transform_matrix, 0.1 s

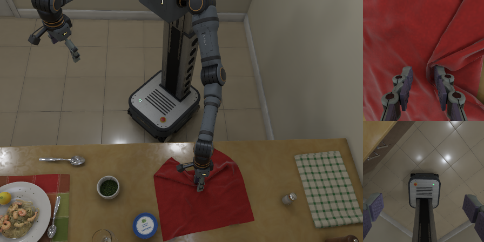R 607 27 406, 0 0 -100, 0 -100 0, 106. L 539 663 36, 22 24 -95, -56 -76 -32, 32. Camera 918 759 1295, -39 -24 -89, -66 75 8
right matrix: 1.000 0.001 -0.002 0.607 0.001 -1.000 -0.003 0.027 -0.002 0.003 -1.000 0.406; gripper: 0.106
left matrix: 0.798 -0.562 0.216 0.539 -0.602 -0.762 0.240 0.663 0.029 -0.322 -0.946 0.036; gripper: 0.032

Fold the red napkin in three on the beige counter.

right matrix: 1.000 0.001 -0.003 0.607 0.001 -1.000 -0.003 0.027 -0.003 0.003 -1.000 0.406
left matrix: 0.798 -0.557 0.231 0.551 -0.602 -0.751 0.269 0.678 0.024 -0.354 -0.935 0.039
